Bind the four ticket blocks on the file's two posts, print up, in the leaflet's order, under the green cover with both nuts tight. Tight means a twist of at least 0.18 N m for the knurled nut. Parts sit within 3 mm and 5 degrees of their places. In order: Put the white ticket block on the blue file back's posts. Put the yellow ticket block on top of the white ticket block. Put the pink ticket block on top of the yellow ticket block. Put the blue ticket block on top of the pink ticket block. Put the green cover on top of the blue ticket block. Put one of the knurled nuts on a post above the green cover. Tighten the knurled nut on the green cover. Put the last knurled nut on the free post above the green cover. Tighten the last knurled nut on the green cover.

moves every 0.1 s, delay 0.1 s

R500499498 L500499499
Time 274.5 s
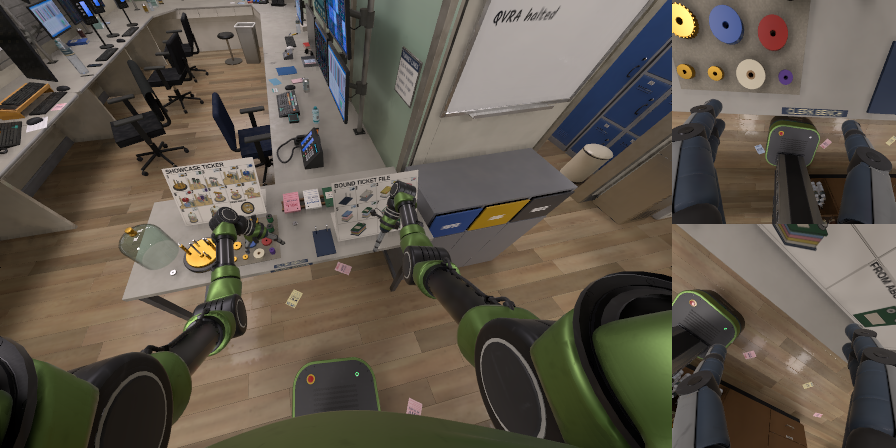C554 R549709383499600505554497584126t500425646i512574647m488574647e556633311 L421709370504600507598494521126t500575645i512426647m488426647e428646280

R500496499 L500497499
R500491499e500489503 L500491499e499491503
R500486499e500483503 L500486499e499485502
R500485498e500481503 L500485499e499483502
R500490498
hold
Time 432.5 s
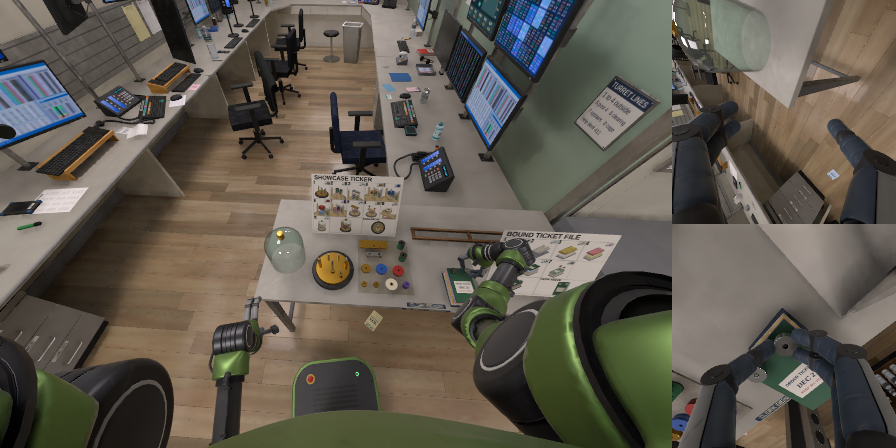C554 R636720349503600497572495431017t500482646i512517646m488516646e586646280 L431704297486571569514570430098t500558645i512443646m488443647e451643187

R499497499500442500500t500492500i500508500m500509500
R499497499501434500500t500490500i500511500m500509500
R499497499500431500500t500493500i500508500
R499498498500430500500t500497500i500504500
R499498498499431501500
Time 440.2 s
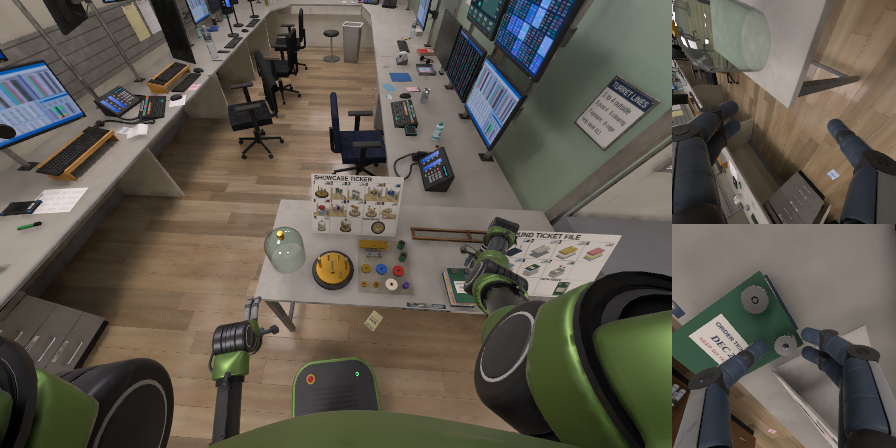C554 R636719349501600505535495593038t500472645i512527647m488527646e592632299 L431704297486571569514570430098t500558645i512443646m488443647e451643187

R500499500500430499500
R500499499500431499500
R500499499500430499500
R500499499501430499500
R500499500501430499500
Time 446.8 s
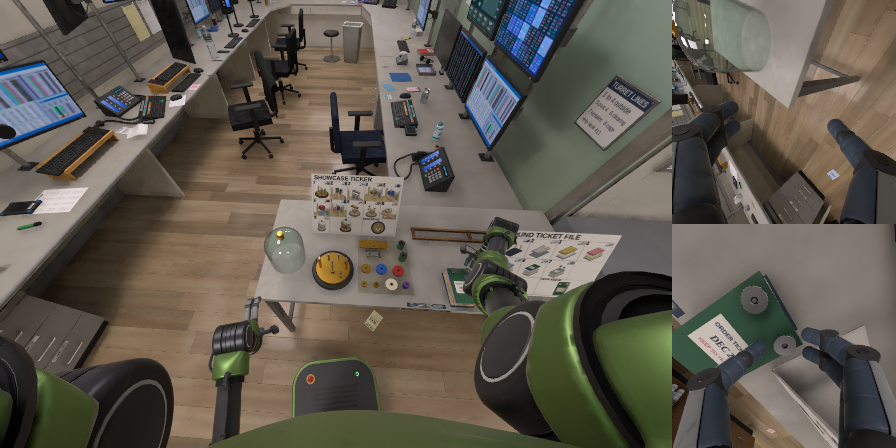C554 R636719348501600505535495594039t500471645i512527646m488528646e592632298 L431704297486571569514570430098t500558645i512443646m488443647e451643187

R500498499500430499500
R500499498500430499500
R500499499500430499500
R500499499500431499500
R500499500500430499500
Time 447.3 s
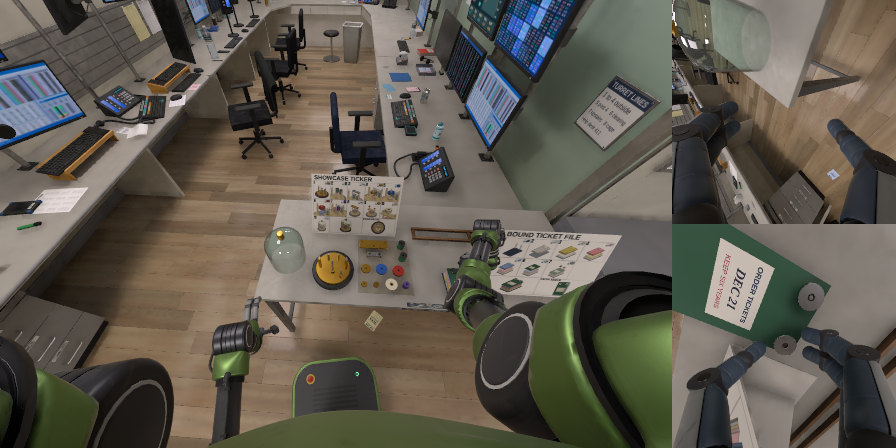C554 R637719349497600505449494586039t500471645i512527646m488528646e582641292 L431704297486571569514570430098t500558645i512443646m488443647e451643187

R500499500500430499500
R499500500501430499500
R499500500501431499500
R499500500502431499500
R500499500502432499500
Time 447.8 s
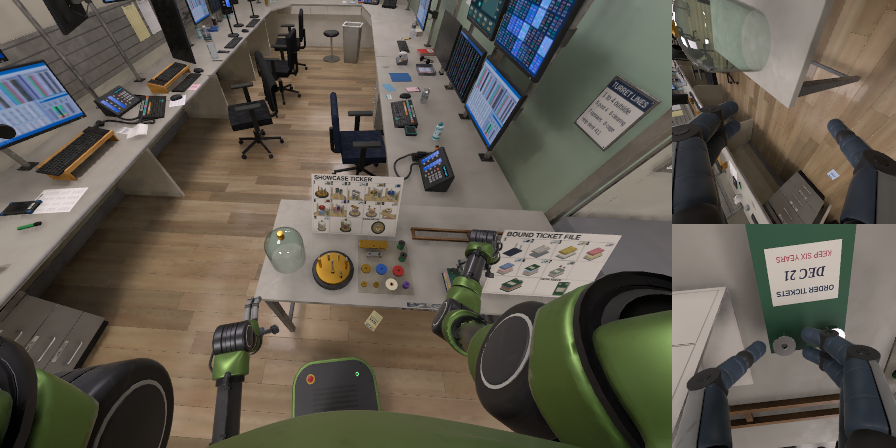C554 R637720349494600499400494504039t500471645i512527646m488528646e574650280 L431704297486571569514570430098t500558645i512443646m488443647e451643187

R500499500502443499500
R500499500502463499500
hold
hold
hold
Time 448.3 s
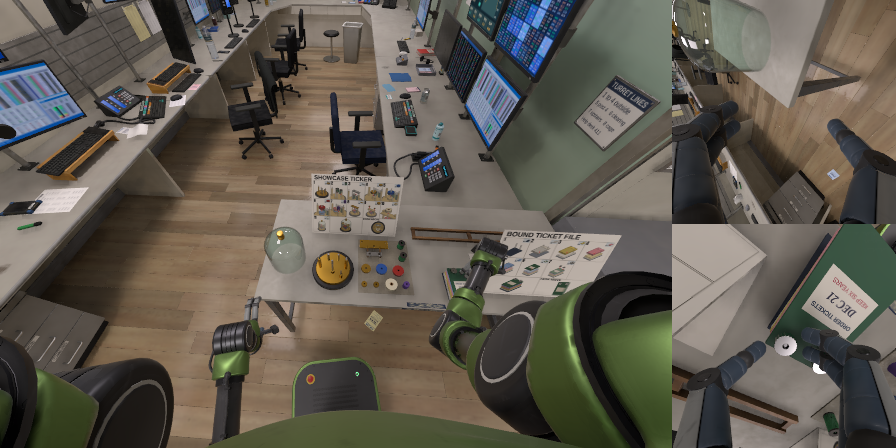C554 R637720349496600497422495438039t500471645i512527646m488528646e572653273 L431704297486571569514570430098t500558645i512443646m488443647e451643187

hold
R500499500t500502500i500497500m500498500
R500500500500501500500t500510500i500489500m500489500
R500500500500502500500t500511500i500488500
R500500499500505500500t500511500i500488500m500489500
R500499499500516500500t500506501i500498500m500496501
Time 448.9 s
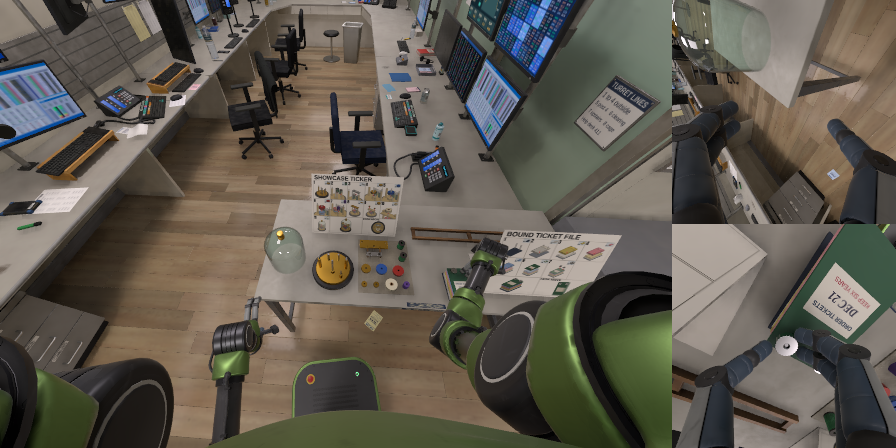C554 R637720350496600497421495439022t500480645i512519647m488519646e572652273 L431704297486571569514570430098t500558645i512443646m488443647e451643187

R500499499500530500500t500499500i500498499m500501500
R500500498500546500500t500508496i500491496m500493497
R499500498500558500500t500517492i500484494m500485494
R500499498499566499500t500525487i500480492m500480492
R500499498499569499500m500483493
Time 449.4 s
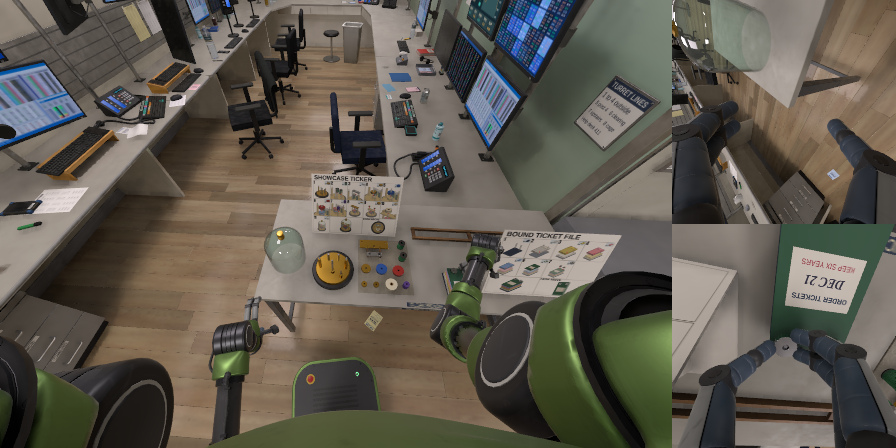C554 R637720349495600499403495478016t500483644i512516646m488516646e573651276 L431704297486571569514570430098t500558645i512443646m488443647e451643187

R499498498499570499500m500483493
R499498499499570499500t500522489
R499498499499570500500
R498498499499569500500
R498498499500569500500
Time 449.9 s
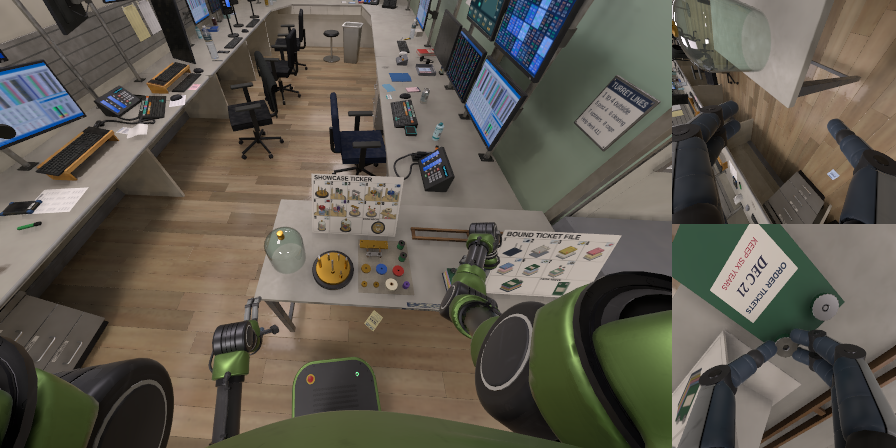C554 R637720349497600504428495569014t500484644i512515646m488516646e579644289 L431704297486571569514570430098t500558645i512443646m488443647e451643187

R498498499499569500500
R498498500500570501500
R498498500500570501500
R498498500500570501500
R499498501500570501500
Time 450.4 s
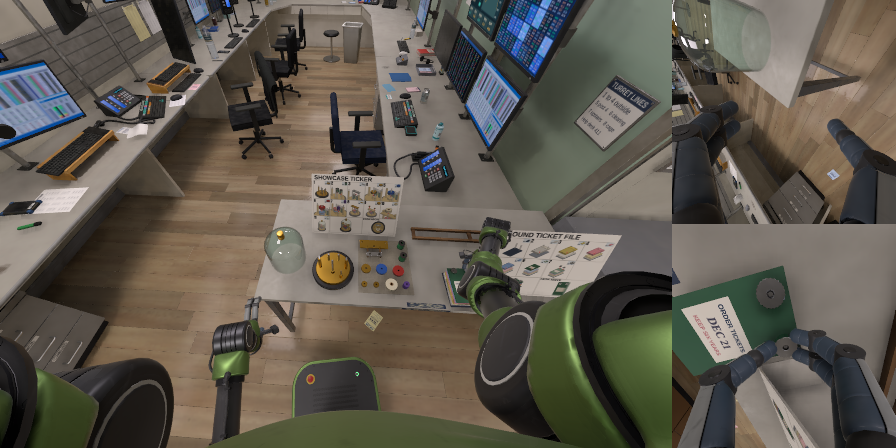C554 R637720349502600505526495596014t500484644i512515646m488515646e590634298 L431704297486571569514570430098t500558645i512443646m488443647e451643187

R499498501500570502500
R499498501501570502500
R499498501501569501500
R499498501501569501500
R500498501501570501500
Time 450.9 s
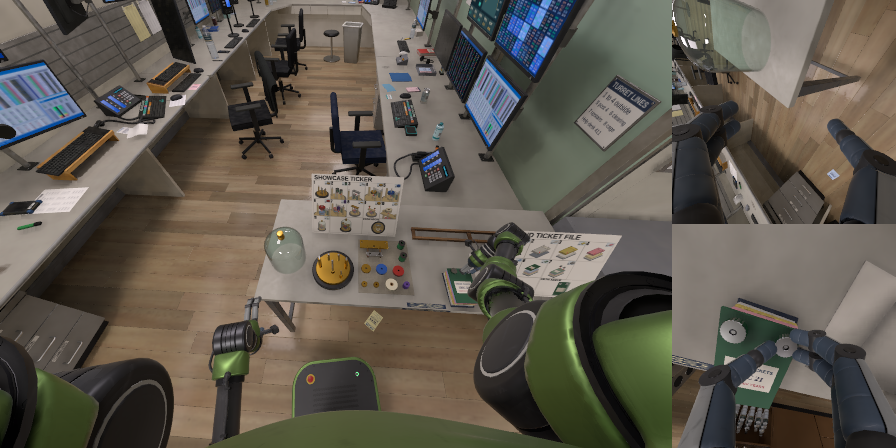C554 R636720349505600501591495541014t500484644i512515646m488515646e595633295 L431704297486571569514570430098t500558645i512443646m488443647e451643187

R500498501502570501500
R500498501502570500500
R500498501502566500500
R499498501502548501500
R499498500502527501500
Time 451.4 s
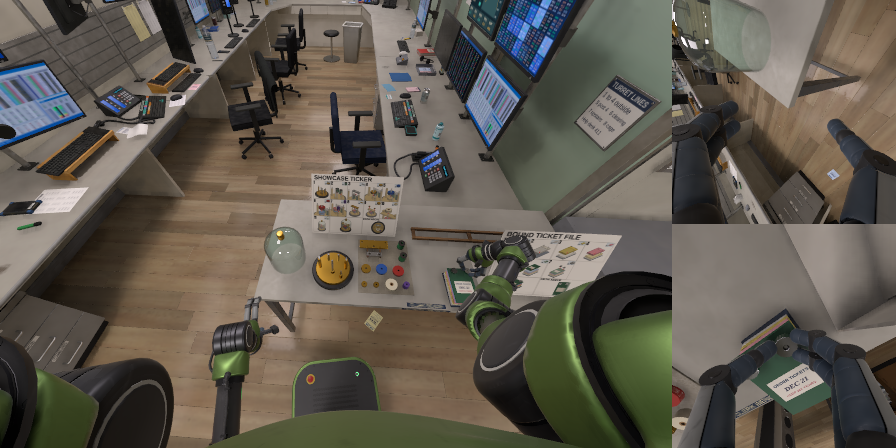C554 R636720349504600496580494440014t500484644i512515646m488516646e588643283 L431704297486571569514570430098t500558645i512443646m488443647e451643187

hold
hold
hold
hold
hold
Rt500517493i500486495m500487495
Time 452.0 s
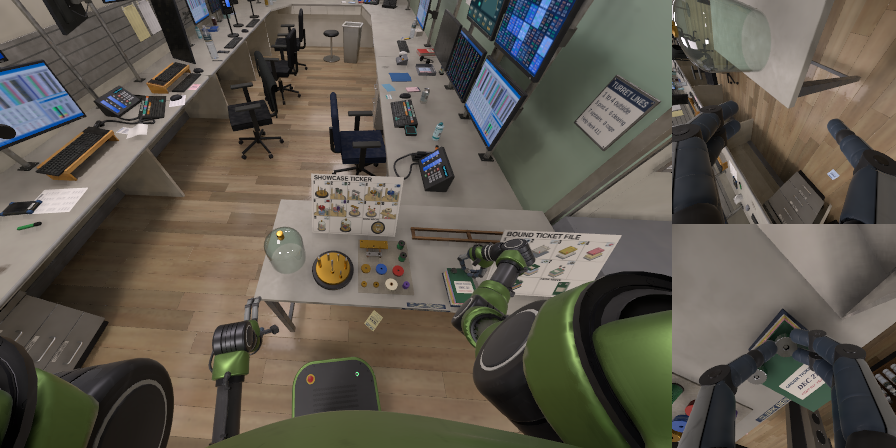C554 R636720349503600497570496429014t500484644i512515646m488516646e586646280 L431704297486571569513570430098t500558645i512443646m488443647e451643187

R499497499500498500500t500506498i500495499m500495499
R499496499500486500500t500499500i500501500m500501500
R499496499500472500500t500498500i500502500m500502500
R499496499500454500500t500497500i500503500m500503500
R499497498500442500500t500496500i500503500m500504500
R499497498500434500500t500490501i500509500m500509500
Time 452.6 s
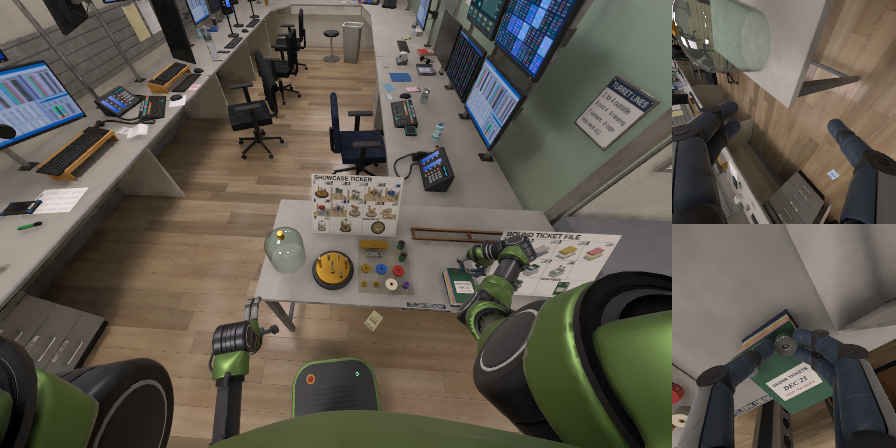C554 R636720349504600497586495449020t500481644i512518647m488518646e589643283 L431704297486571569514570430098t500558645i512443646m488443647e451643187

R498498497500431500500t500491501m500509500
R498498498500430501500t500494501m500506500
R498498498500430501500
R499498498499431501500
R499498497499431500500
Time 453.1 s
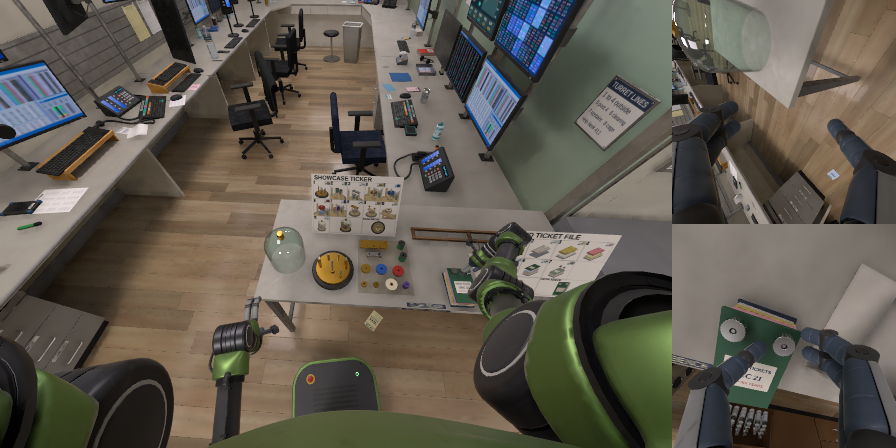C554 R636720349504600503587495550038t500472645i512527647m488527646e595633295 L431704297486571569513570430098t500558645i512443646m488443647e451643187

R499498497499431500500
R500498498500430499500
R500499499500430499500
R500499498500430499500
R500499499499430499500
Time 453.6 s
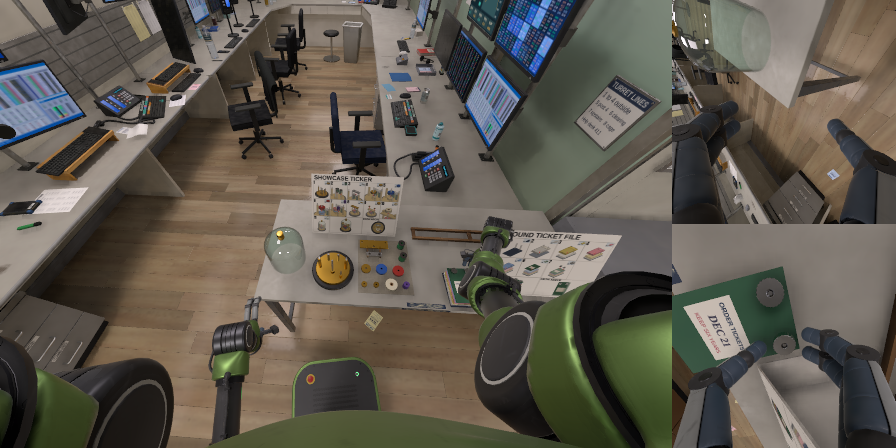C554 R637719349500600505516495599038t500472645i512527647m488527646e590634298 L431704297486571569514570430098t500558645i512443646m488443647e451643186

R500499499499430499500
R500499500500430499500
R500499499500430499500
R500499500501430499500
R499500500501430499500
